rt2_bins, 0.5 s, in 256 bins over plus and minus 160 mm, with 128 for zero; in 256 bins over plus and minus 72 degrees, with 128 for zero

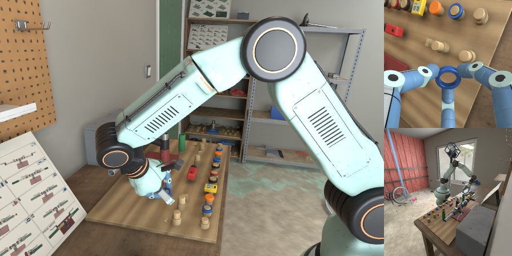R 426 -72 1003, -26 -57 -78, 17 77 -62, 26, tips 0 -21 146, 19 11 146, -18 10 146. Base. Camera 251 492 1410, 17 -93 -34, -98 -20 5

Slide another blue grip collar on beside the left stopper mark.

0 229 143 141 59 107 144 234 128 128 128 128 128 128 128 128 128 128 128 128
